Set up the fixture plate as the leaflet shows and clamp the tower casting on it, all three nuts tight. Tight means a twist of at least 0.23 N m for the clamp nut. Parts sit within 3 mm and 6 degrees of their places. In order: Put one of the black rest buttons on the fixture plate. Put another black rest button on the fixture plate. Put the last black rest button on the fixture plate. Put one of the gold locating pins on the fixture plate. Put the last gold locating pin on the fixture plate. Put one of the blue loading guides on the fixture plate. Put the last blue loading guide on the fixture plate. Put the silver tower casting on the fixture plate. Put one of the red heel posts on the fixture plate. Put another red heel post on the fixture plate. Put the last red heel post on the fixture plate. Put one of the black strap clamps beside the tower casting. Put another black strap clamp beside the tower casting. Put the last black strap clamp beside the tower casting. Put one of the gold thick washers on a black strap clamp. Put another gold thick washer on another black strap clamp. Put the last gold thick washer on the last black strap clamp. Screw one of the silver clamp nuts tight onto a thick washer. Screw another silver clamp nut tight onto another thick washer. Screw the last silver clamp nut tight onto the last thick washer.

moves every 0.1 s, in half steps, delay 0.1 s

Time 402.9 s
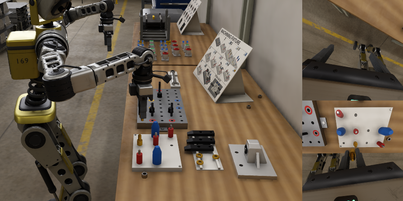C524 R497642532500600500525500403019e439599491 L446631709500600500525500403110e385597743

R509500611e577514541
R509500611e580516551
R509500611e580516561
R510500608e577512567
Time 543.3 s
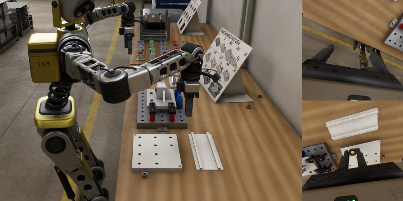C524 R536638530500600500503500400023e478598488 L473631697500600500522500402110e414596733

R445502591
R445502591
R445500591e534498526
R446500592e540496534
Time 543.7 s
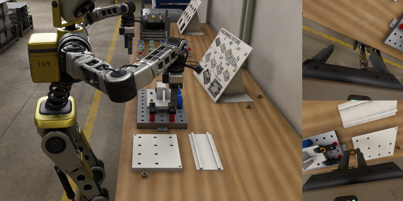C524 R524638549500600500503500400023e483598492 L473631697500600500522500402110e414596733

R446500589e545496540
R446504589e549498551
R450510581e546502550
R457518571e539504548
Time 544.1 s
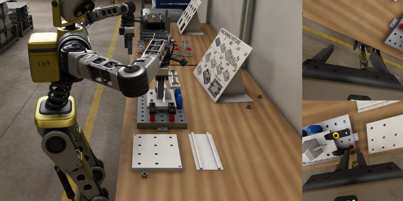C524 R512638569500600500503500400023e493597501 L473631697500600500522500402110e414596733

R474524544
R489526519
R497520505
R500512500
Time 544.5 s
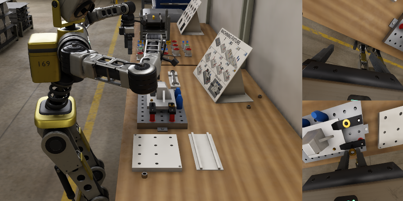C524 R506643579500600500503500400023e498599508 L473631697500600500522500402110e414596733

hold
R500502500
hold
R500500500
hold
